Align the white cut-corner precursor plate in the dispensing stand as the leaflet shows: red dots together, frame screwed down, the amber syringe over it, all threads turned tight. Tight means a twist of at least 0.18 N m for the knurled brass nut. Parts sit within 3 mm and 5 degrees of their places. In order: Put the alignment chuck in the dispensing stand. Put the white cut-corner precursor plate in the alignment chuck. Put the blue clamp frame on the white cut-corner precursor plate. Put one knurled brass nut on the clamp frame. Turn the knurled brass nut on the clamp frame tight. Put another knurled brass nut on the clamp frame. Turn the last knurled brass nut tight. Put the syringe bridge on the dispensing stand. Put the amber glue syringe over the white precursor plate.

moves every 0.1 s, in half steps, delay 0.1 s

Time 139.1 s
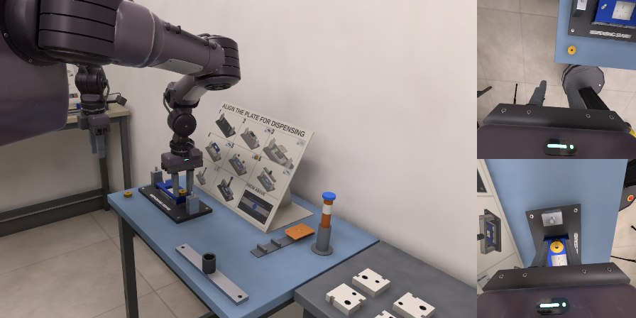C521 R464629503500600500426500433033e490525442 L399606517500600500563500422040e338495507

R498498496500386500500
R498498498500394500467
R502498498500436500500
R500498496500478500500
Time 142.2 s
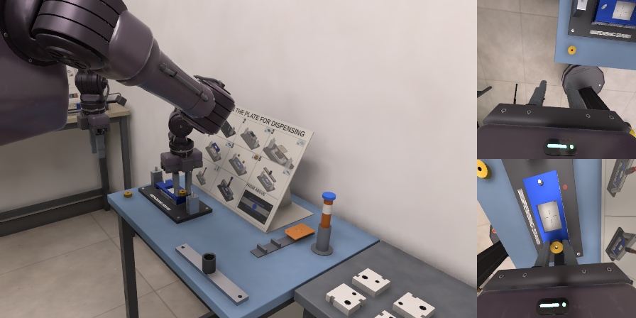C521 R463629504500600500591500541024e486546434 L399606518500600500563500422040e338495507

R503500494500614502500
R503500494500606502510
R501500494500564500509
R501500494500522500500
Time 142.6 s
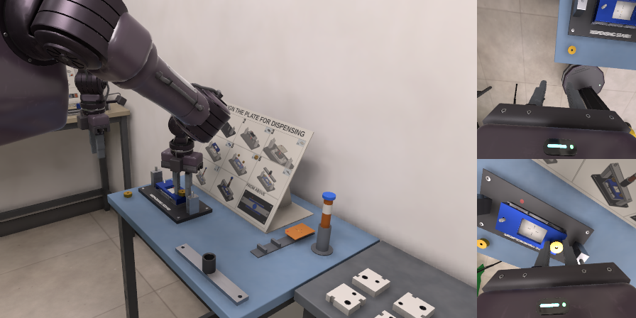C521 R464629504500600500591500459024e483550433 L399606518500600500563500422040e338495507

hold
R500498496500492500500
R498496498500450500500
R498496498502408500500
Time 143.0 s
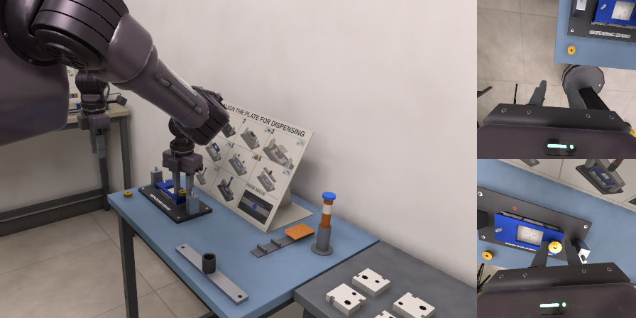C521 R464630503500600500588500452033e483550432 L399606517500600500563500422040e338495507

R498498498502390500500
R500498496500386500500
R500498498500384500500
R500498498500386500500
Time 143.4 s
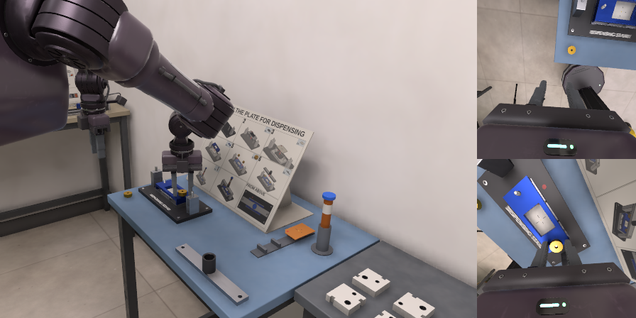C521 R464629503500600500596500527033e485547433 L399606517500600500563500422040e338495507

R500498496500386498500
R500496496502386498500
R498498496500386500500
R500498498500386500500
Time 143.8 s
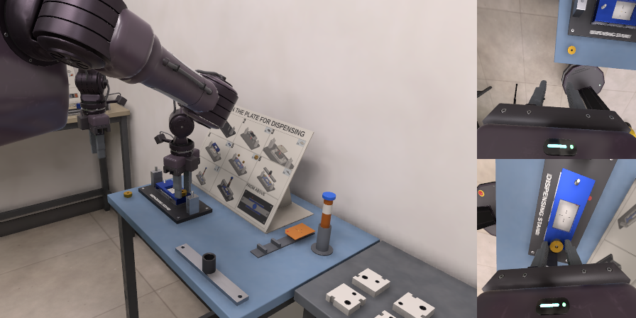C521 R464629503500600501540499591033e488542435 L399606518500600500563500422040e338495507

R500498498500386500500
R500498496500386500500e502470516
R498498498500386500500
R500496498502386500500
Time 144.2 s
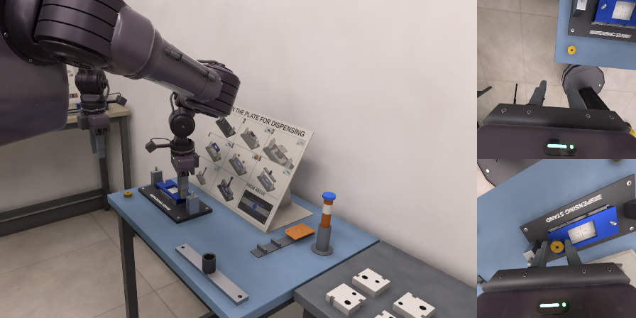C521 R464630503500600500456500590033e489537437 L399606517500600500563500422040e338495507

R500498498502388500500
R500498496500386498500
R498498496500386500500
R500498498500386500500
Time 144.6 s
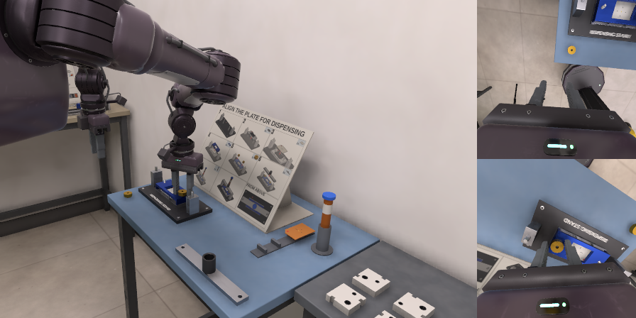C521 R464629503500600500403500524033e489531440 L399606517500600500563500422040e338495507

R500498498500386500500
R500498496500386500500
R500498496502386500500
R500496496502386500500
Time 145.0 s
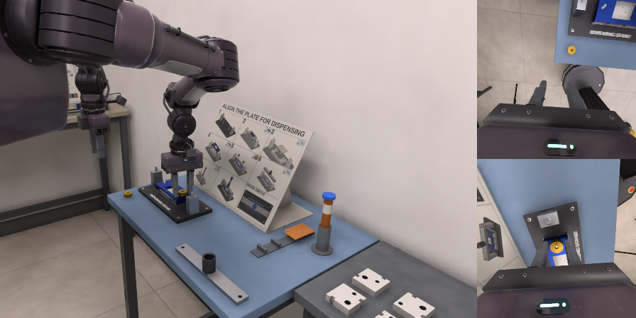C521 R464630503500600500419500441033e489526442 L399606518500600500563500422040e338495506

R500496498500386500500
R498498498500394500467
R500498498500436500500
R500498496500478500500
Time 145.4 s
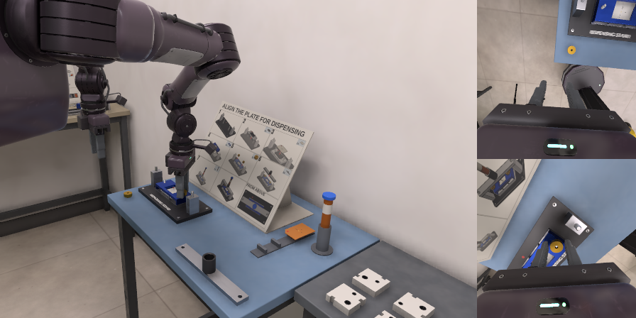C521 R464629503500600500491500400033e488519445 L399606517500600500563500422040e338495506

hold
hold
hold
hold
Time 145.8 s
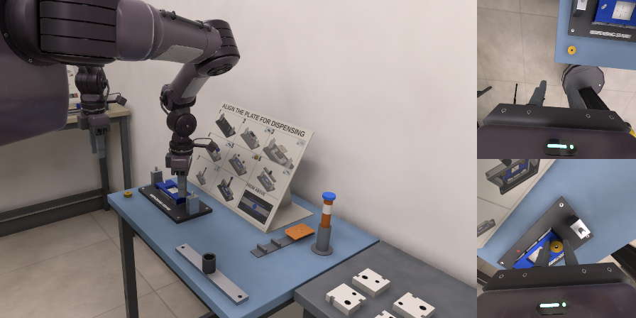C521 R464629503500600500501500400025e488518445 L399606518500600500563500422040e338495506

hold
R500500496500548500500
R500500496500596500500
R500500496500610500500
R502500496500612500500
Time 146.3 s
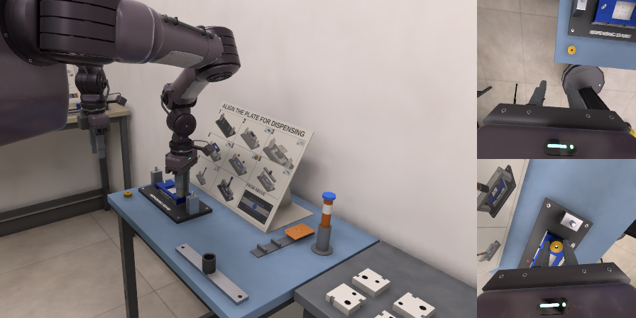C521 R464629503500600500466500406025e488521444 L399606517500600500563500422040e338495507

R502500496500612500500
R502500496500612502500
R502500496500612502500
R502500496500612500500
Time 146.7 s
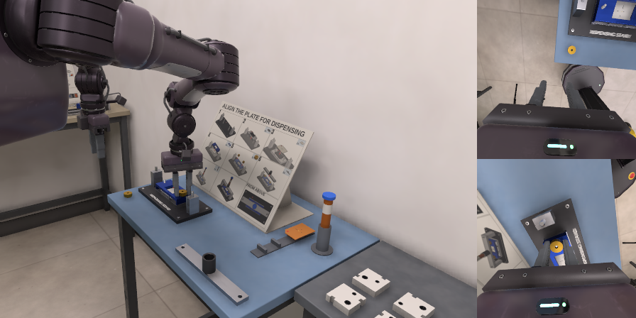C521 R464629503500600500403500474025e489528441 L399606517500600500563500422040e338495506

R500500496500612500500
R500500496500610500500
R502500496500610500500
R502500496500612502500
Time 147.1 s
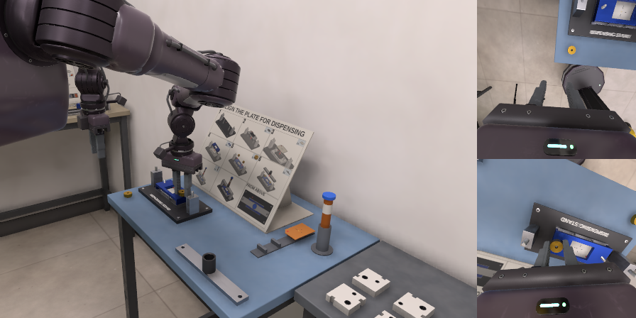C521 R464629503500600500417500555025e489534439 L399606518500600500563500422040e338495506

R502500496500612502500
R502500496500612500500
R502500496500612500500
R502500496500610500500
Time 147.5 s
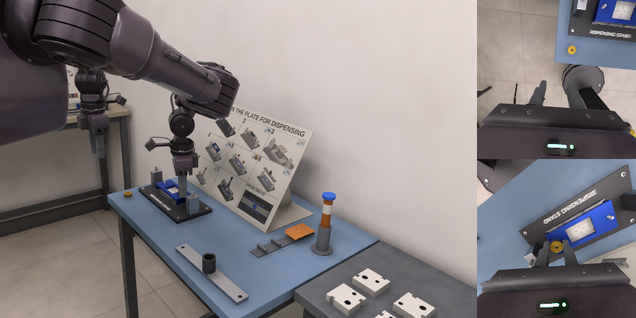C521 R463629503500600500487500599025e488539437 L399606518500600500563500422040e338495506

R502500496500610500500
R502500496500612500500
R502500496500612500500
R502500496500612500500
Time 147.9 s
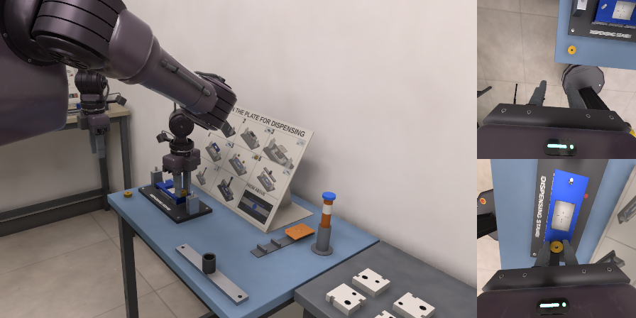C521 R463629503500600500566500575025e487544435 L399606518500600500563500422040e338495506

R502500496500610500500e490510499
R502500496500610500500
R500500498500612500500
R502500498500606500500
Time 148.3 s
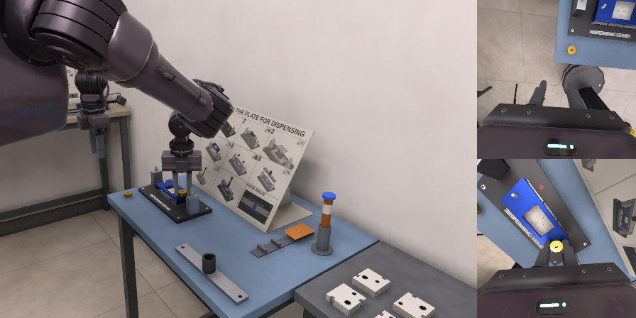C521 R463629503500600500600500501024e485547433 L399606517500600500563500422040e338495507

R502500498502566500500
R502500498502524500500
hold
hold
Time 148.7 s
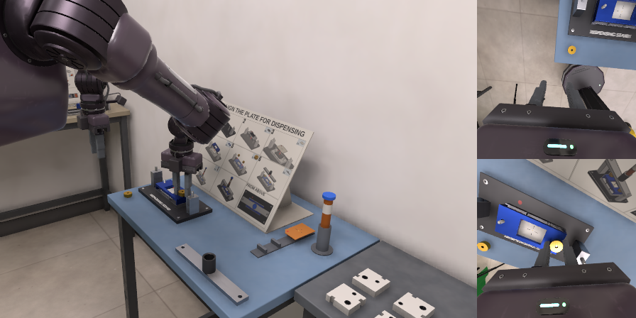C521 R463629503500600500593500463024e484550432 L399606517500600500563500422040e338495507

R502500496500518500500
R502500496500530500500
R502500496500522500500
hold
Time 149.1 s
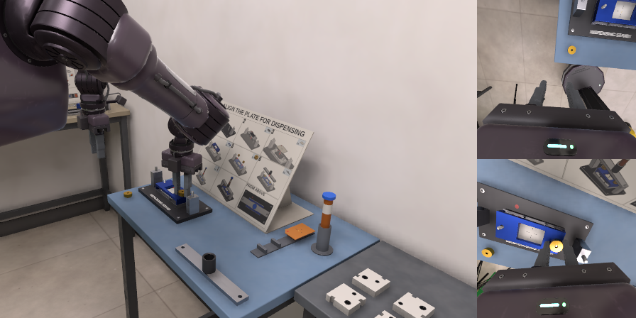C521 R463629503500600500588500452025e483550432 L399606518500600500563500422040e338495507

hold
R502500498500502500510
hold
hold
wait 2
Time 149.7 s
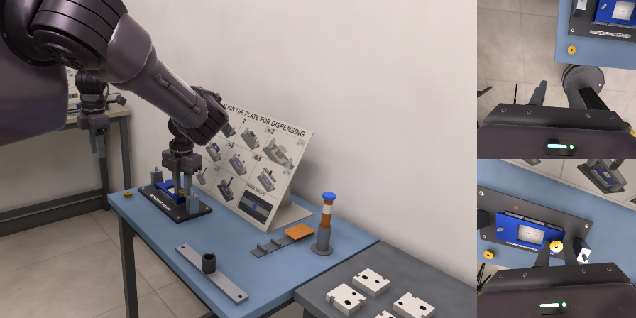C521 R463629503500600500587500450024e483550432 L399606517500600500563500422040e338495507

hold
R498496496502498500500 L500496496
R498496496502488500500 L508488497
R500496496500474500500 L520482498
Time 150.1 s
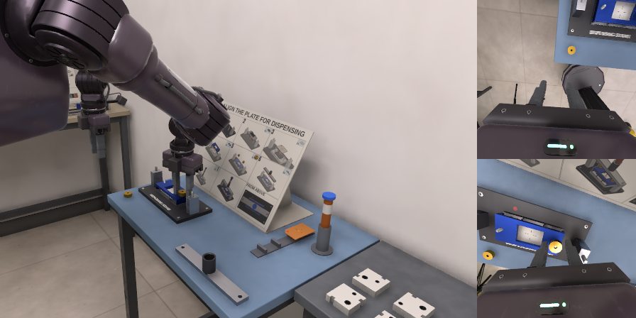C521 R464630503500600500587500451035e483550432 L399606517500600500563500422040e338495507

R500496498500452500500 L538496498
R500496498500430500500 L554522500
R500494498500418500500 L562556503
R500494498500412500500 L564582505e586558501
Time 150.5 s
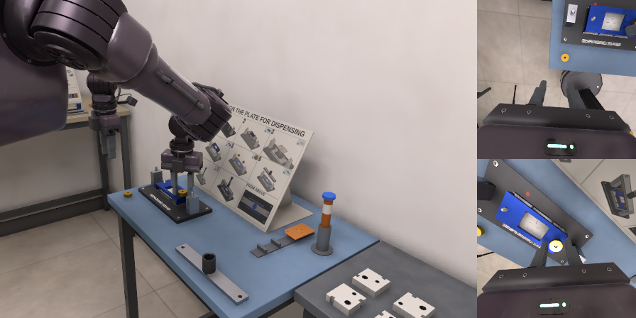C521 R464629503500600500600500492035e484549433 L409608518500600500563500422040e345497507

R500494498500410498500 L548594505e577564496
R500494498502410498500 L530592505502500498500e559564492
R498494496500412500500 L512570501e535550492
R498492496500412500500 L504542498
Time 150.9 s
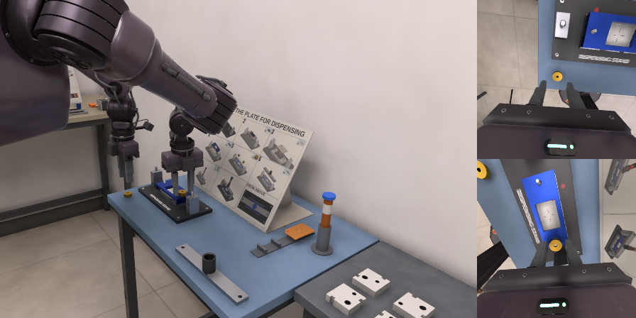C521 R464628503500600500582500557035e486545434 L418628519500600500563500422040e361510507

R498492498500410500500 L500518500
R498494496500410500500
R498494498500414500500
R500494498500420500500
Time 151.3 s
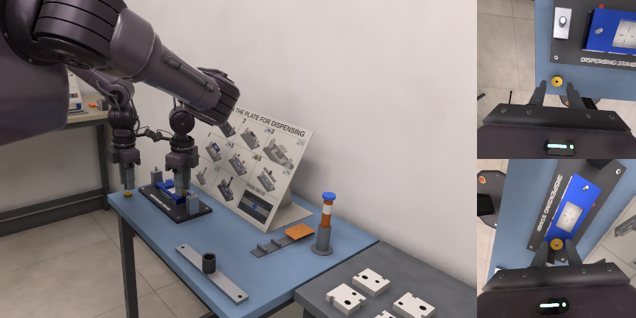C521 R464627503500600500528500596035e488542435 L419632520500600500563500422040e363514506

R500484496500442500500e507472511 L498498498
R501472490502470500512e517466508
R509454471502502500500e539458492
R516446445500528500500e555454476
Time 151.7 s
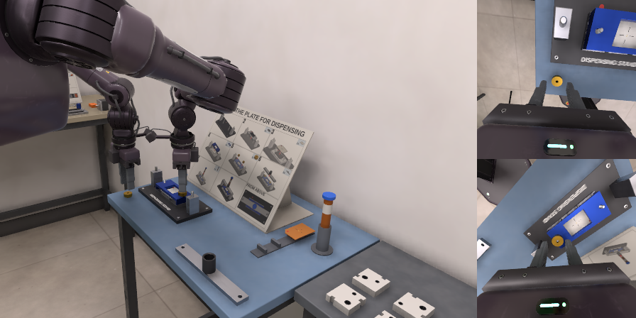C521 R464624503500600500493500600035e491536436 L419632520500600500563500422040e362514506

R529458415500552500500e570454453
R538478390500566500500e578452432
R548492378498566502500e573450421
R550500379498560502500e562466412
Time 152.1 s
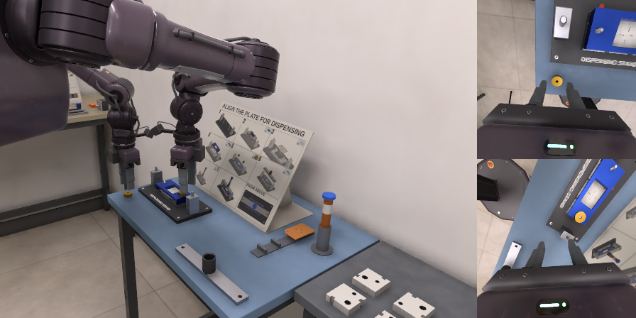C521 R471616482501600501532499595047e507525425 L419632520500600500563500422040e362514506

R549510381500550502500e551488399
R545518382500540500500
R539524382498532500500
R533528383498526500500
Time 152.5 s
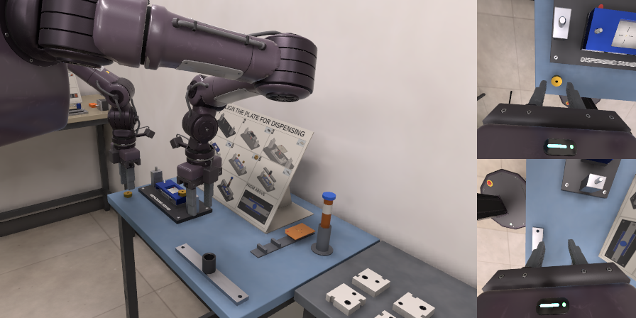C521 R482618456500600501563499578047e519521402 L419632519500600500563500422040e363514506

R529530386500522500500
R525530396500520500500
R517522421500514500500
R509514451500508500500
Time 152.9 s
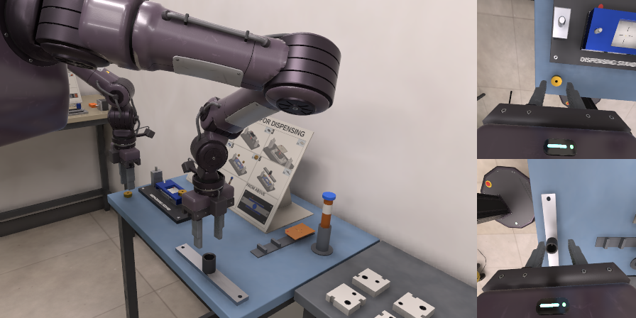C521 R488625433500600500575500566047e522520379 L419632519500600500563500422040e363514506

R502506478
R498500496500502500500
R498498500
hold
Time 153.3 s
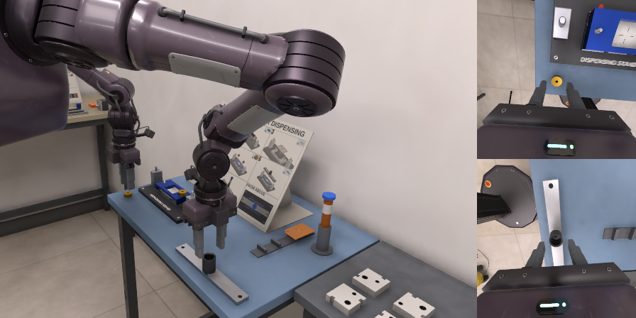C521 R489626429500600501577500564047e521519373 L419632520500600500563500422040e363514506

hold
hold
R496500500 L496498498
L496498498
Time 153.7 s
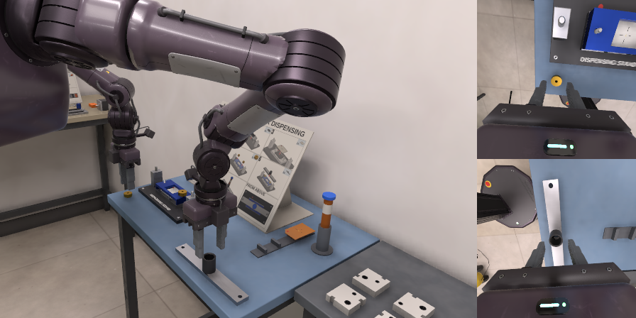C521 R489626428500600501577500564047e521519372 L419632519500600500563500422040e363514506

hold
hold
L496516498
L496532498
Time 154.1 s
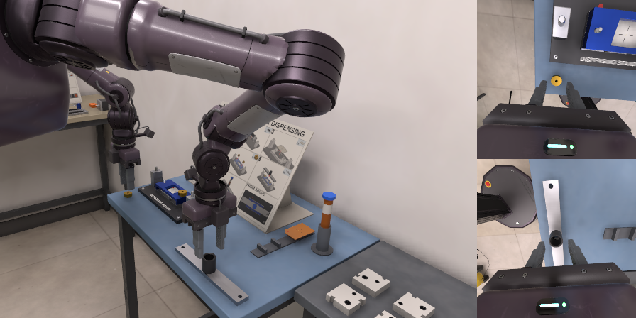C521 R489627429500600501577500564047e521519373 L419632519500600500563500422040e362514506

L496538498e507542493
L496534500
L496520500
hold
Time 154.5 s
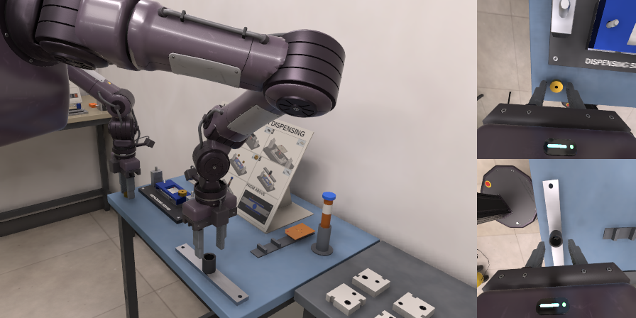C521 R489627429500600501577500564047e521519373 L418640519500600500563500422040e363520505

L498498498
L498498498500500500460
hold
hold
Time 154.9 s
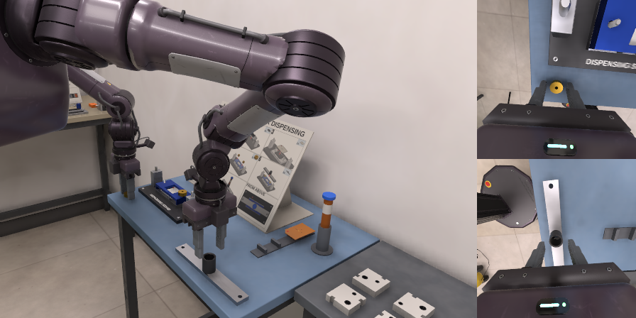C521 R489626428500600501577500564047e521519373 L419640519500600500563500422040e364521505

hold
hold
hold
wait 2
L506484499500496500500
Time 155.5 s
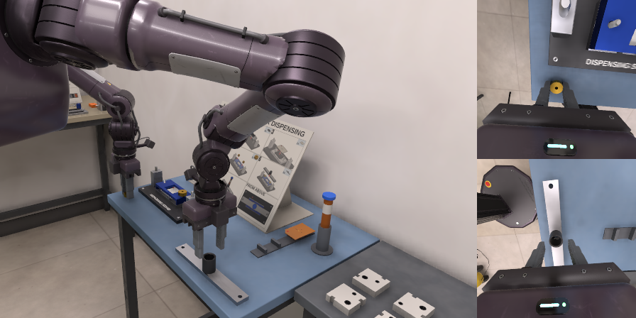C521 R489627429500600501577500564047e521519373 L419640519500600500563500422024e364521505

L520464500500488500500
L550442501500468500500
L578432503498450500500
L593438512500442500500
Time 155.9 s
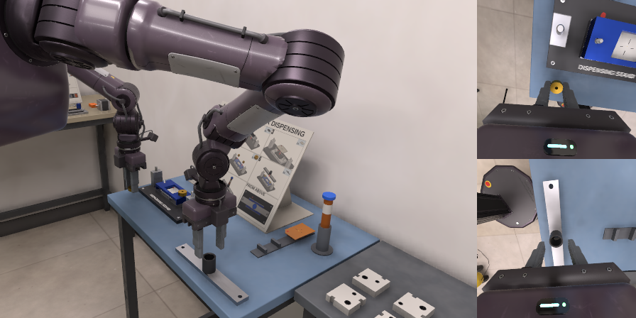C521 R489626429500600501577500564047e521519373 L424633519500600500572500430024e366519504

L592452520500442500500
L570480522500456500500
L542502519500474498500
L517508512
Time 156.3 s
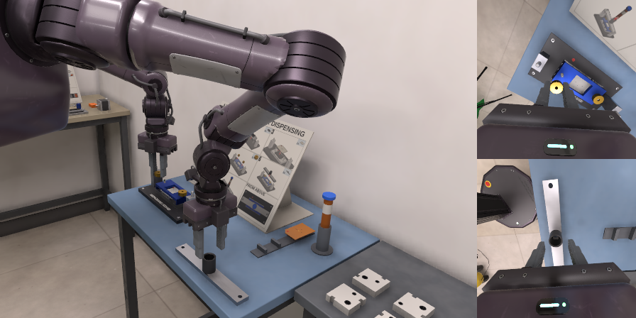C521 R489627428500600501577500564047e521519373 L444623523500600499593500464024e382520498

L500506504
L494504499
L496502498
hold
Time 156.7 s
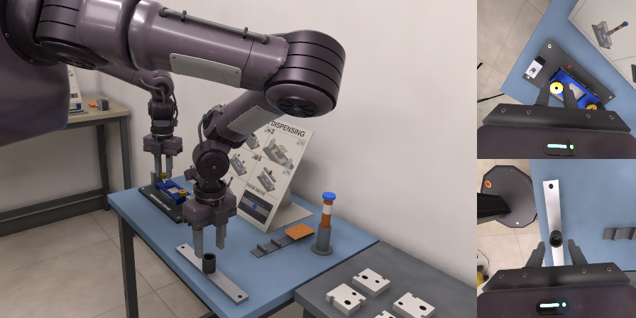C521 R489626429500600501577500564047e521519373 L446625525501600499595499469024e386523495

hold
hold
R496498500
hold
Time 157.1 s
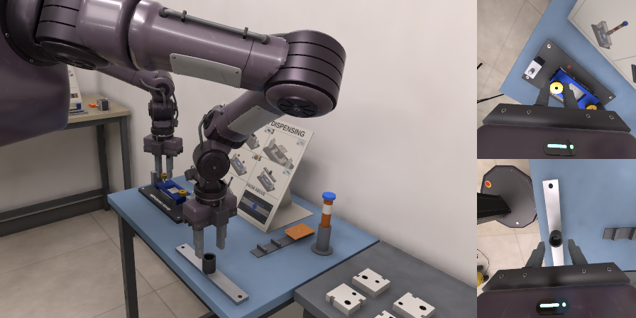C521 R489627429500600501577500564047e521519373 L447626525501600500595499468024e386523495

hold
hold
L494498497
hold
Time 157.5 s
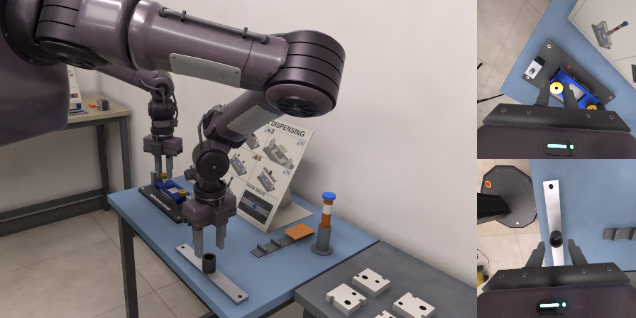C521 R489626429500600501577500564047e521519373 L447626525501600500595499468024e386523495

L496498498500498500500
hold
hold
L496502498
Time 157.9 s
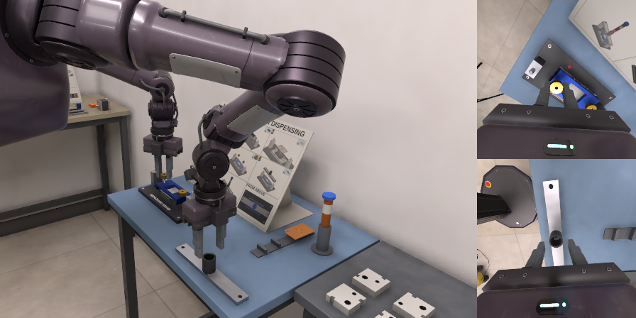C521 R489626429500600501577500564047e521519373 L446626525501600500595499469024e386523495

L496506500502500502500
L496510500
L496510498
L496508498
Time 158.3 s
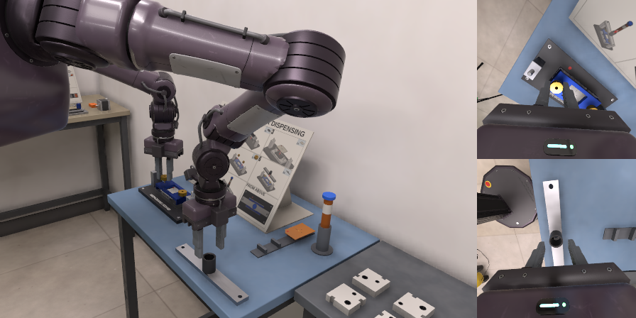C521 R489626429500600501577500564047e521519373 L447628525499600500595501469024e388524494

hold
L496500500
hold
hold
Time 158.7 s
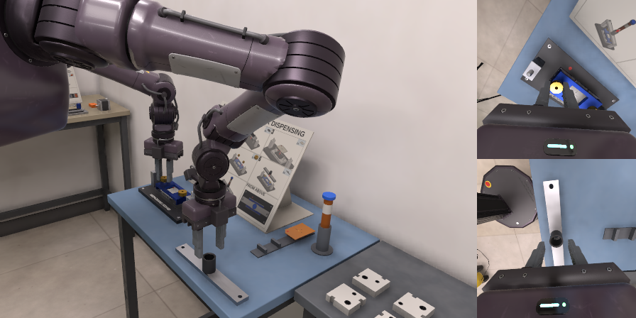C521 R489626429500600501577500564047e521519373 L447628525499600500595501469024e388525493

L496500500500548500500e509490495
L496500500500598500500
L496500500500614500500
L496500498500614500500e508496499
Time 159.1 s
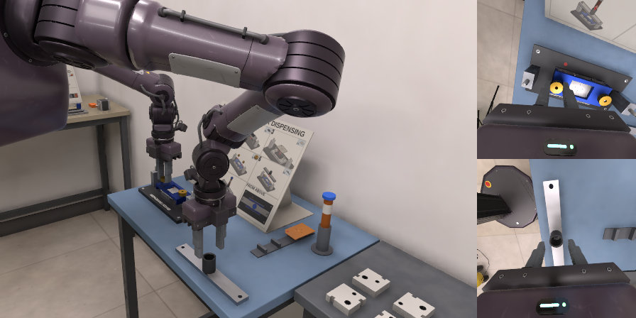C521 R489626429500600501577500564047e521519373 L447628525500600500571501429024e389522493

L496500498500614500500e506504497
L496500498498614500500e509506495
L496500498498614500500e509506493
L496500498500614500500e509506495
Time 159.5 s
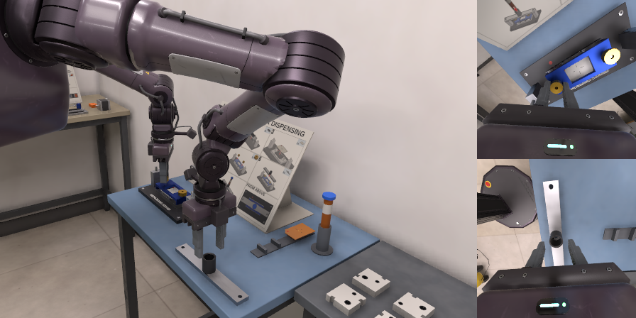C521 R489627429500600501577500564047e521519373 L447628525500600500492500400024e389521494

L496500498500614500500e509506495
L496500498500614500500e509506495
L496500498500614500500e509506495
L496500498500614502500e509508491
